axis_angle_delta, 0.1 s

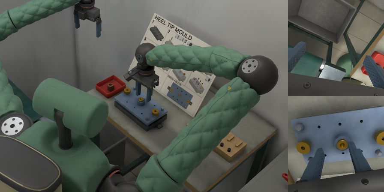R 566 32 105, -1 0 -100, 15 99 -1, 46. L 719 438 183, 1 0 -100, 0 -100 0, 110. Camera -594 -631 1283, 65 37 -66, 54 -84 6

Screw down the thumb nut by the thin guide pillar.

right position: -0.3 -1.4 0.0; rotation: 0.01 0.00 1.00 9.1
left position: 0.0 0.0 0.0
